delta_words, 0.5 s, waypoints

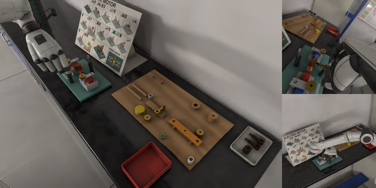R -331 525 632, 20 98 -2, 58 -14 -80, 16, tips 25 40 154, 25 92 157, 9 63 96, -14 60 84, -32 59 76. Base. Camera 606, -1 73 69, 100 1 0

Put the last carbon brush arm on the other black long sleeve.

R right 50 up 67 near 24 ccw 1 tipleft 1 close 1t500500501i500501500m500499509r500497509l502497508 B500500500
